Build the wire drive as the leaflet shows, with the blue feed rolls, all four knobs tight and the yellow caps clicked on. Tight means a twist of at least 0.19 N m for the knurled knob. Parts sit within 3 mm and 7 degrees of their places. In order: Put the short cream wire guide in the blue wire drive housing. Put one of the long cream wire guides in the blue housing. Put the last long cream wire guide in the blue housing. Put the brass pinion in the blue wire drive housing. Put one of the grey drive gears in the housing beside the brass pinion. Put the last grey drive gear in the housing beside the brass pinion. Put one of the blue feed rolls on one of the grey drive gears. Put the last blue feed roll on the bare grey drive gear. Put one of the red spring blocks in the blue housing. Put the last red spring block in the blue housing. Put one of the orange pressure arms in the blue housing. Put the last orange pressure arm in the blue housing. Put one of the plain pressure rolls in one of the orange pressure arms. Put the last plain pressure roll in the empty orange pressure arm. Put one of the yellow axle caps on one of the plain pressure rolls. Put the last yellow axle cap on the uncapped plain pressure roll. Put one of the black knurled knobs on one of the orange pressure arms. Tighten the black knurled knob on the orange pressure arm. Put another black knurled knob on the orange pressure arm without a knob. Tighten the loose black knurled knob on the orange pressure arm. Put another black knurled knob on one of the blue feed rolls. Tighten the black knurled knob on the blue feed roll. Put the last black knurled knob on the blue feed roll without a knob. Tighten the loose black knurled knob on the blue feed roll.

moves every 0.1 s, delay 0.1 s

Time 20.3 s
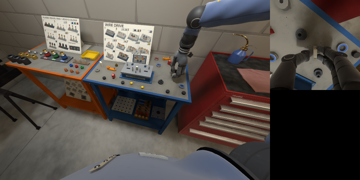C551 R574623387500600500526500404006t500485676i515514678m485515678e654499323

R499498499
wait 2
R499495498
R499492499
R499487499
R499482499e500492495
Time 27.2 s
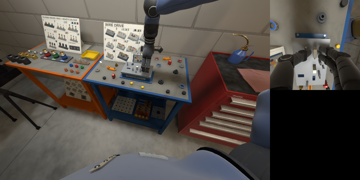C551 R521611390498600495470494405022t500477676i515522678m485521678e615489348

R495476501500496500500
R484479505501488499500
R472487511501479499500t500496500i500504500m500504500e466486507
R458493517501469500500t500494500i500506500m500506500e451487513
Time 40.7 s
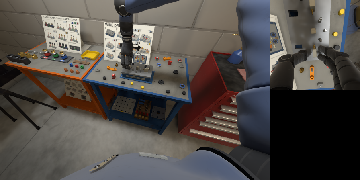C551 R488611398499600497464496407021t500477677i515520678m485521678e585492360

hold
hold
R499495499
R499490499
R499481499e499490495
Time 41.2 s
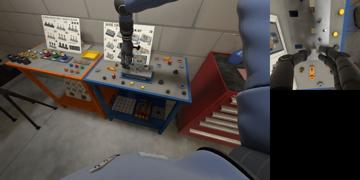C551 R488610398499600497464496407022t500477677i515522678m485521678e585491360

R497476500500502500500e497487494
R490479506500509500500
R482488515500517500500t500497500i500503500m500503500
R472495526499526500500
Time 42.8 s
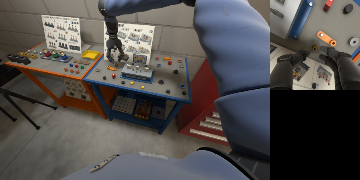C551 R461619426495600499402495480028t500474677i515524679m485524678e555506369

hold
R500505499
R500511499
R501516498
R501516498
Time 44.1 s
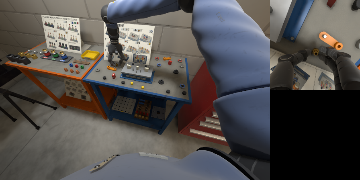C551 R461627426495600499402495480021t500478677i515521679m485522678e556512370

Rt500506500i500494500m500495500
Rt500506500i500494500m500495500
Rt500501500i500498500m500495500
Rt500502499i500497499m500499500
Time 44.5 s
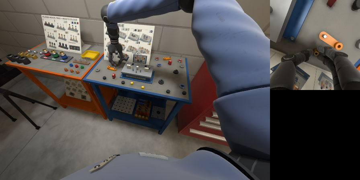C551 R461627426495600499402495480010t500483677i515516679m485516678e556512370

Rt500505498i500495498m500498499
Rt500507497m500497498
Ri500495498
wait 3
R499497499
R499494499
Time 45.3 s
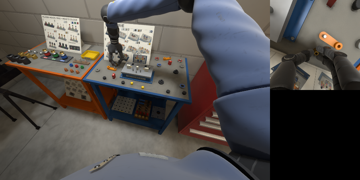C551 R461627426495600499402495480005t500486676i515513678m485514677e556511371

R498488498
R498482498t500505499i500496499m500496499e495490497
R499477499t500506498
R499475500i500495498m500495498
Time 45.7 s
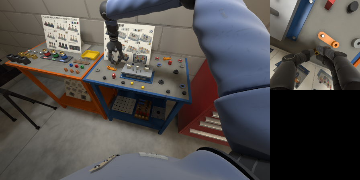C551 R461622426495600499402495480004t500487676i515513678m485514678e555509369

R499479500t500507497i500493497m500493497
R499486499
R499493499t500505498i500495498m500494498
Rt500503499i500496499m500495499
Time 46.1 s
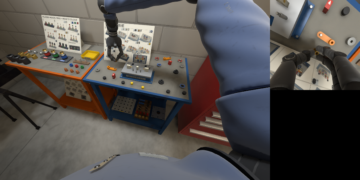C551 R461615426495600499402495480002t500488675i515512678m485514677e555504368

hold
Rm500495498
R500498498t500504499
R504494495500502500500
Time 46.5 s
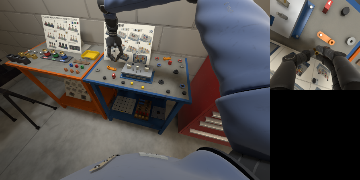C551 R461615426495600499402495480002t500487676i515511678m485514678e555504368

R510489490500506500500
R519480482500511500500e525483493
R527472473500516501500e536473488
R534466465500521501500e549475486
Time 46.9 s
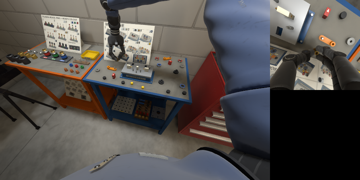C552 R467609421494600500401494491002t500487676i515511678m485514678e562500366

R538469459500524502500t500506498i500495498m500493498e557486487
R541481457499525502500t500507497i500494498m500493497e555484483
R542493457499526501500m500492497e552486481
R542500456499525501500t500507497e552496483
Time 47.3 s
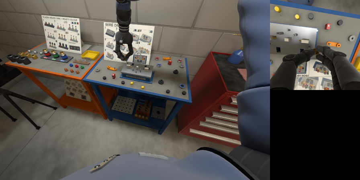C551 R483599405492600504404491526002t500488676i515511678m485514678e585490359

R542502458499524501500e552504485
R537502464499521501500
R528503471499517500500
R517509481499512500500
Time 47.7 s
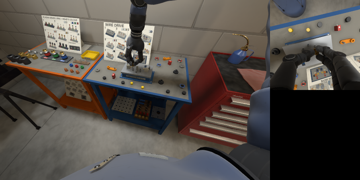C551 R498600390492599507416489553001t500488676i515511678m485514678e606489352

R508514489499507500500
R503513494
R501509497
R500504498500500499500
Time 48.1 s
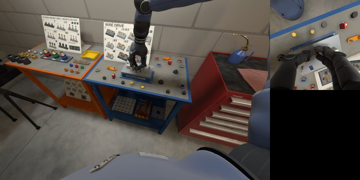C551 R504606385492599507423489563001t500488676i515511678m485514678e612493352

hold
hold
hold
R499499498
R499499498501500500500
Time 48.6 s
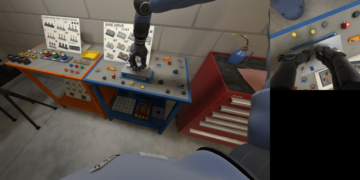C551 R504606385493599507423490563001t500488676i515511678m485514678e611494352

R499500498
R499501498
R499502499
R499504499
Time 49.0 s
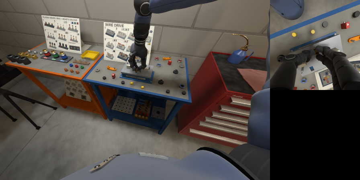C551 R504607384493599508423489563001t500488676i515511678m485514678e612494352

R499506499
R499508500i500494497m500493497
R499511500e500506503
R499514500e500508504
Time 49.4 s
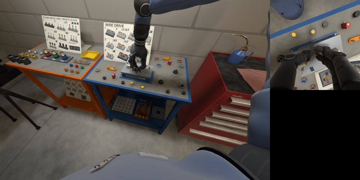C551 R504607385492599508423489563002t500488675i515511678m485514678e612495353

R499516499e500508504
R498515499
R498510498
Rm500494499
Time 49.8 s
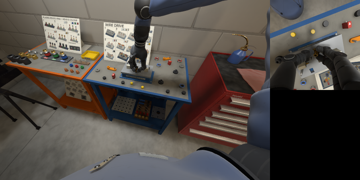C551 R504609385492599508423489563004t500486676i515512677m485514677e611495353

hold
hold
R499506498
R499501498
R498496498
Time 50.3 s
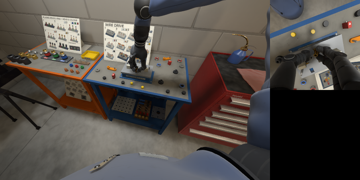C551 R504609385493599508423489563004t500486676i515512677m485514677e611495353

R498491497
R498488497
R499489497
R499496498t500507498i500494498m500495499
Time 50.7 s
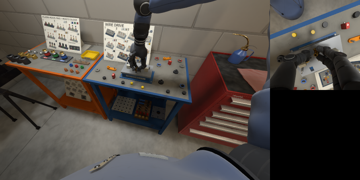C551 R504607384493599508423489563005t500486676i515512678m485514678e611493352

R499502499
hold
Rm500494498
hold
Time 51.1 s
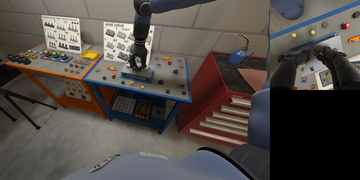C551 R504607384493599508423489563005t500486677i515513678m485515678e611493352

hold
hold
R497500501
R495501502499500499500
hold
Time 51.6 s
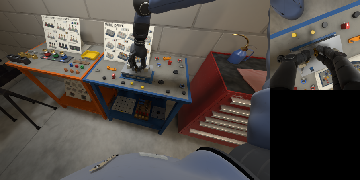C551 R503607384493599508423490563005t500486677i515513678m485515678e611493352

hold
R499500498t500508497i500493497m500494498
R499501498t500507497i500494497
R499502498i500493497
R499503498t500508497m500493498
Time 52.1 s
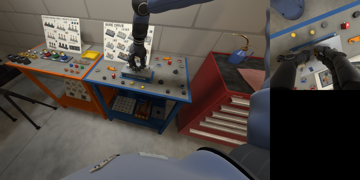C551 R503607385494600507423491563005t500486677i515512678m485515678e610494353

R499505499t500509497i500492497
R498507499m500492498
R498509499
R498512499t500509496i500493497m500493498
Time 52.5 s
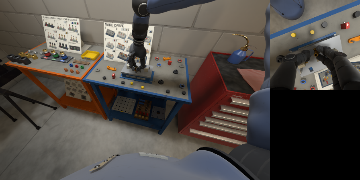C551 R503607385493600507423490563004t500486677i515512678m485515678e610494354

R499515499t500505498i500495498m500496499e500508504
R499518499
R500517499
R499510499t500509497m500493498
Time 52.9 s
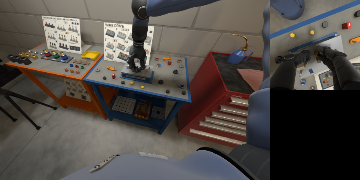C551 R503611385494600507423491563008t500483677i515511677m485517678e609495355

R499510499t500511497
Rt500511496i500496499m500492498
Rt500512496
hold
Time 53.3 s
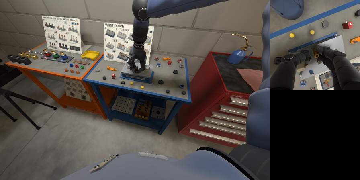C551 R503611385493599508423490563008t500482678i515510677m485516678e609496355

R498508499t500514495i500495499m500491498
R498505499
R498500499
R499495499
